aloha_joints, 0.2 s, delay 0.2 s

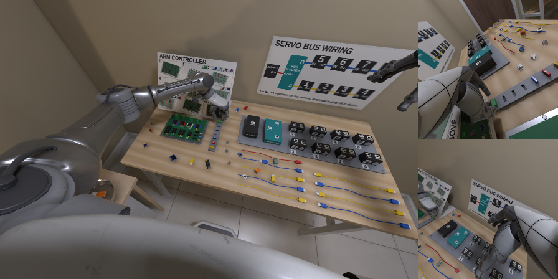R joints 55 94 -44 98 -71 57 -166, 584 -367 389, -5 29 -95, 99 17 0, 104, tips 9 -10 133, 25 112 135, 6 113 135, -11 113 131. L joints 58 37 -60 75 97 -58 -52, 693 103 42, 0 -3 -100, -5 100 -3, 16, tips 15 -28 134, 16 -73 135, 6 -47 80, -11 -44 71. Torso joints 761. Base. Head 14 54. Camera 126 16 650, 56 15 -82, 25 -97 0
[1.006, 0.645, -1.039, 1.315, 1.699, -1.019, -0.900, 0.15, 0.015, -0.028, 0.134, 0.016, -0.073, 0.135, 0.006, -0.047, 0.080, -0.011, -0.044, 0.071, 0.960, 1.642, -0.768, 1.704, -1.235, 1.002, -2.903, 1.00, 0.009, -0.010, 0.133, 0.025, 0.112, 0.135, 0.006, 0.113, 0.135, -0.011, 0.113, 0.131, 0.761, 0.000, 0.000, 0.000, 0.250, 0.950]

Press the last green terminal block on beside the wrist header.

[0.990, 0.627, -1.041, 1.288, 1.691, -1.007, -0.924, 0.09, 0.016, -0.032, 0.134, 0.016, -0.069, 0.135, 0.006, -0.047, 0.080, -0.011, -0.044, 0.071, 0.960, 1.642, -0.768, 1.704, -1.235, 1.002, -2.903, 1.00, 0.009, -0.010, 0.133, 0.025, 0.112, 0.135, 0.007, 0.113, 0.135, -0.011, 0.113, 0.131, 0.762, 0.000, 0.000, 0.000, 0.252, 0.949]
